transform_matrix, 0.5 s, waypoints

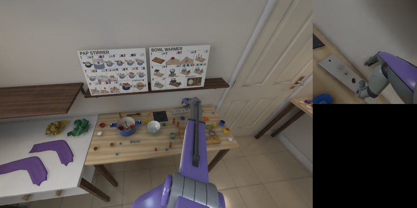R 661 -466 79, 15 -10 -98, 97 -18 16, 62, tips 16 18 106, 20 90 122, 4 100 123, -9 32 79, -19 32 71. Base. Camera 31 134 893, 66 -31 -69, -43 -90 0
matrix: 0.190 0.971 0.148 0.661 0.979 -0.177 -0.099 -0.466 -0.070 0.163 -0.984 0.079; gripper: 0.062; thumb: 0.016 0.018 0.106; index: 0.020 0.090 0.122; middle: 0.004 0.100 0.123; ring: -0.009 0.032 0.079; little: -0.019 0.032 0.071
base: 0.000 0.000 0.000

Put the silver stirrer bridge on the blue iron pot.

matrix: 0.190 0.971 0.147 0.660 0.979 -0.177 -0.099 -0.466 -0.070 0.163 -0.984 0.063; gripper: 0.066; index: 0.021 0.099 0.120; ring: -0.009 0.031 0.078; little: -0.018 0.032 0.071
